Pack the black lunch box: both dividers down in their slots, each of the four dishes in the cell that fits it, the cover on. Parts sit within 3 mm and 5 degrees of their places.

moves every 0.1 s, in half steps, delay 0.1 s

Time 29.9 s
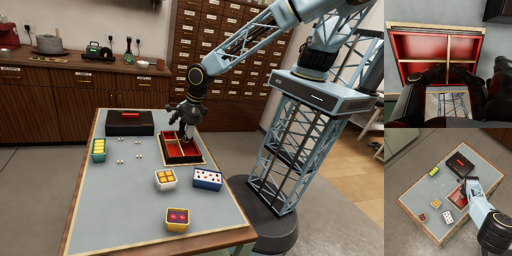C529 R507606427489599505473492596004t500485676i530611668m500512679r470612667e590456390

Rt500498500m500502500
Rt500496500m500503500
Rt500498500i500504497m500504500r500504497
Ri500509493m500502500r500508494
Ri500510492r500510493
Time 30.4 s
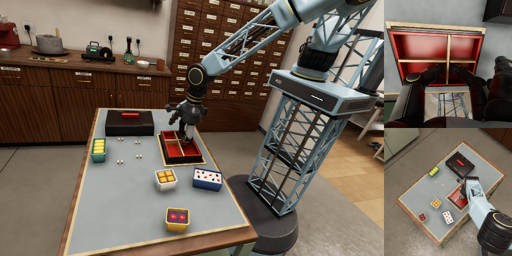C529 R507606427489599505473492596010t500482676i530612667m500515679r470612666e590456390

R500488498i500508493r500508494
R501470494500498502500t500501500i500505495r500505496
R501456476497488503500t500497500i500503497m500503500
R502450453497478505500t500494500i500503498m500507500r500502498e538462502
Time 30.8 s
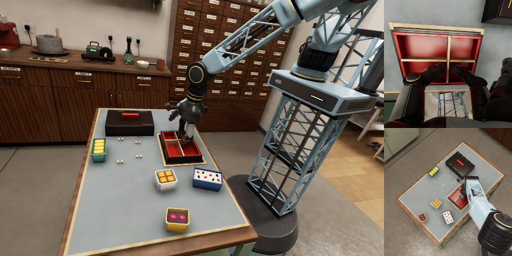C529 R507603426489599505473492596010t500482676i530622659m500515679r470623659e591454390

R501454433496472507500t500490500m500510500
R502464418496468507500t500489500m500511500
R501472414494464509500t500488500m500511500r500502498
R501480414492462508500t500488499m500511499r500503497e520470513
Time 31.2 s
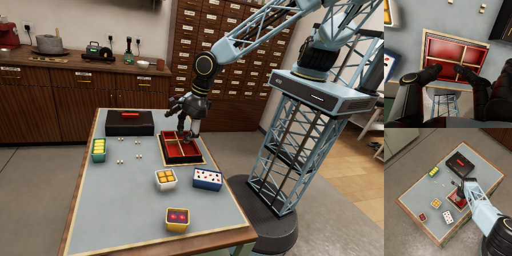C529 R507594413484599500455493589028t500473676i530625656m500525679r470622659e599446391

R501484412492464508500t500488499m500512499
R503490413492464507500t500488500m500512500
R501492414490464506500t500488500m500512500
R498494416489464506500t500490500m500510500e491486514
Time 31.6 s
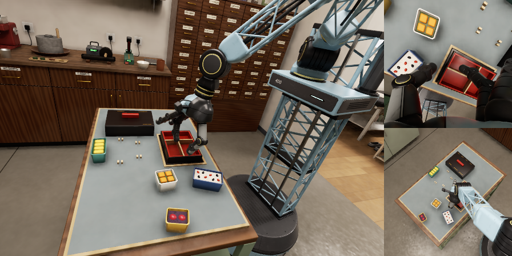C529 R507590394479597490433493574056t500460676i530625657m500539678r470622659e602441393

R501496414489464506500t500493500m500506500e487492512
R501498412489464506500e483496511
R501502414489464506500e477500509
R498504416487464503500e474506509
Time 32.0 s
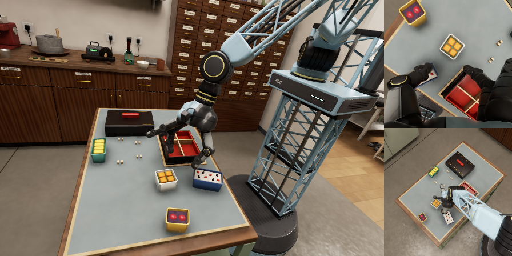C529 R507589376480595478416495554074t500450676i530625657m500548678r470622659e600439395

R499506414487464503500e470512506
R499506414487464501500e469518503
R498508416487464501500e467524501
R498514416487464501500e464532496
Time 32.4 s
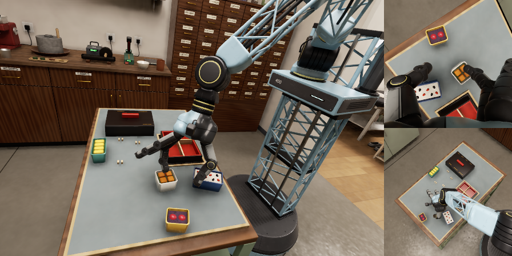C529 R507590357485593466405496530075t500450676i530625657m500548678r470622659e595442396

R499518422488466499500e464536496
R499518430488470499500e464538494
R499522449490478498500
R497520467492486498500
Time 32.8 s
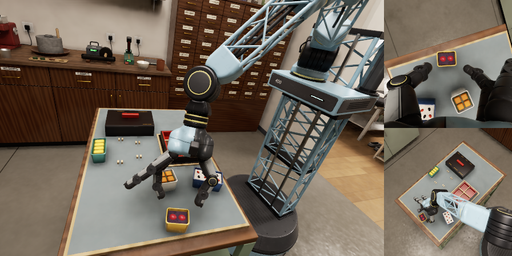C529 R507593340495590457400497506075t500450676i530625657m500548678r470622659e589450394

R500516484
R499508496498498500500
hold
hold
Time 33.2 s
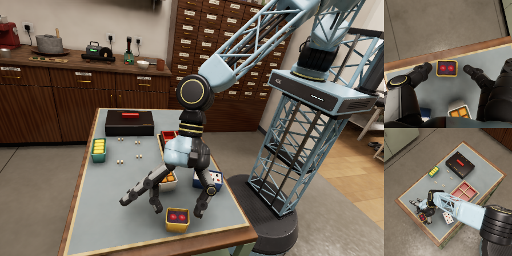C529 R507597335498589454400498499075t500450676i530625657m500548678r470622659e585454394

R500500500
hold
hold
R502512502
R501524504498500502500t500502500m500498500r500503498
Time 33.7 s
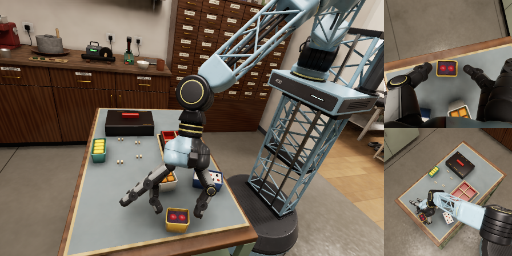C529 R507597335498589454400498499075t500450676i530625657m500548678r470622659e585454394

R501530504t500505500m500495500
R500524502
R500514500t500501500m500499500
Rt500504499i500499501m500494499r500499501
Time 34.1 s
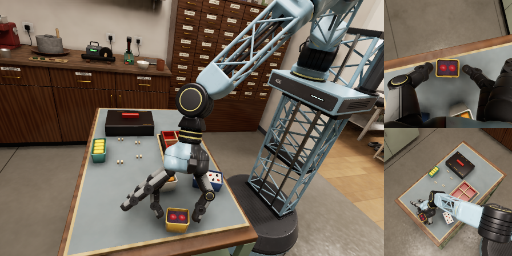C529 R507602335498588453400497499068t500453676i530625657m500544678r470624657e583456394

Rt500502500i500499500m500499500r500501500
Rt500503500m500497500r500500501
Rt500506499i500498502m500492499r500496503
Rt500503500i500504497m500497500r500500499
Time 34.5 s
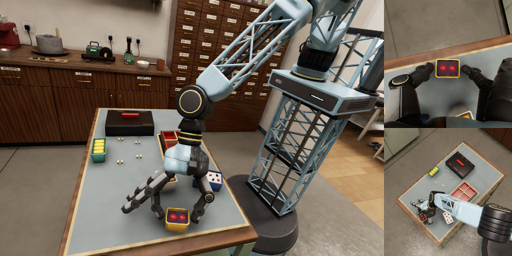C529 R507603335498588453400497499063t500456676i530621660m500542678r470625657e583457394

Rt500505500m500496500r500502498
Rt500502500r500502498
Rt500505500i500500499m500491499r500498502
Rt500508498i500495504m500486497r500494505
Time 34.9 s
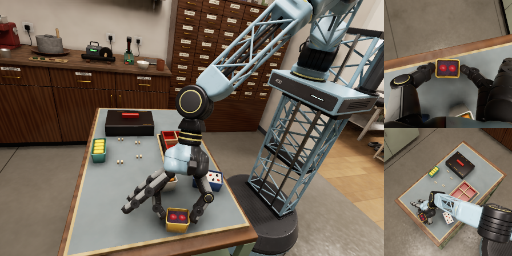C529 R507603335498588453400497499056t500459676i530622659m500538678r470624657e583457394

Rt500509498i500492506m500485497r500492506
Rt500511498i500493505m500485497r500492506
Ri500496503r500492506
Ri500499500m500485497r500492505
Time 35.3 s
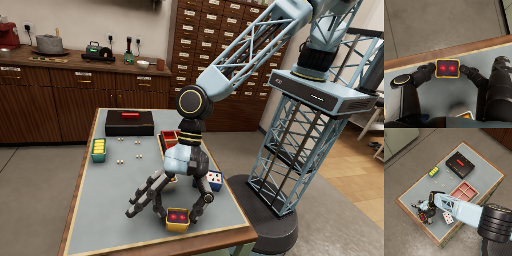C529 R507603335498588453400497499054t500460675i530610669m500536678r470616663e583457394

Ri500501499r500492505
Ri500501499r500492505
R500496502r500493504
R499484504r500493504
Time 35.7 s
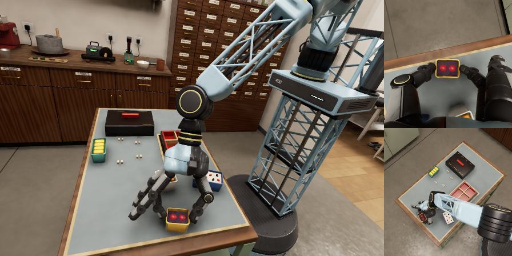C529 R507603335498588453400497499054t500460676i530604673m500537678r470607669e583457394

R498468510500504500500r500493504e513478505
R497454530500512500500e520460513
R494446554500520500500r500494503e520446523
R491452576500528500500e518440531
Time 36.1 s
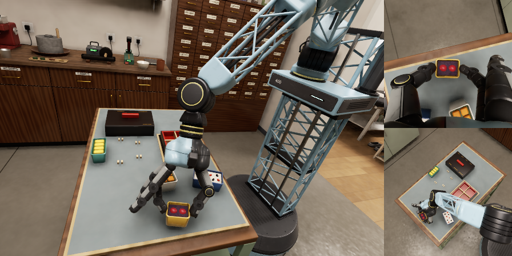C529 R507597338496588453400497503054t500460676i530603673m500537678r470599674e585452395

R489462588500534498500e514444532
R490472594500536498500e512450529
R488478594502536500500
R490484594502536500500
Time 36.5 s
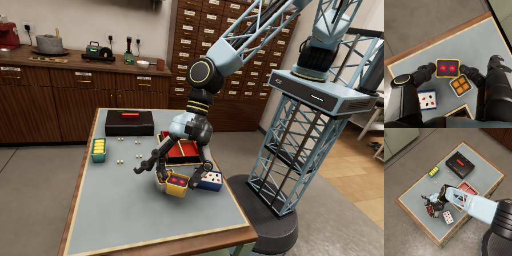C529 R505589356486588454403498526054t500460676i530603673m500537678r470595676e588440402

R490486594502536500500
R488490594500538500500e505474522
R488492594500538498500e507480516
R490496592502536498500
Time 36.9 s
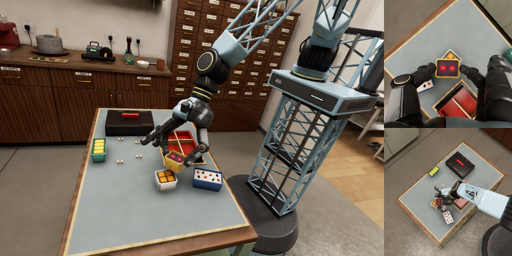C529 R502586376474588460414497551054t500460676i530603673m500537678r470595676e589433407

R488498592502536500500
R488500594502536500500
R488502594502536500500
R488504592500538500500
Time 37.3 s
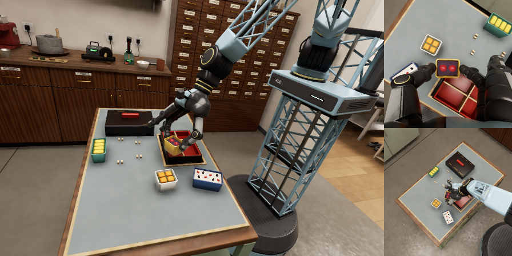C529 R499585396465588469431498572054t500460676i530603673m500537678r470595676e589430410

R488506594500538500500
R488510594500536500500
R488514592502536500500
R490518582502532498500
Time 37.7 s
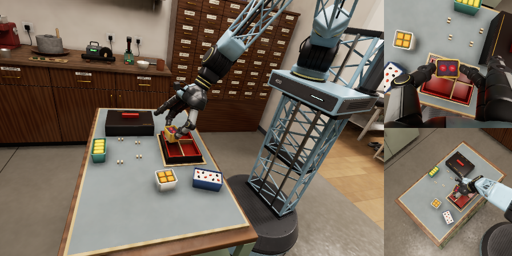C529 R496587415458588479453498588054t500460676i530603673m500537678r470595676e587430412

R491520568502528500500
R494520548502520500500
R498520526500510500500
R499512512500504500500
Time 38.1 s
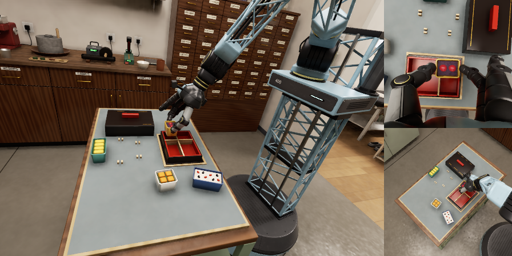C529 R495591430455588489471498596054t500460676i530603673m500537678r470595676e584434411

R499506506
R500502500502502500500
R500500500
hold
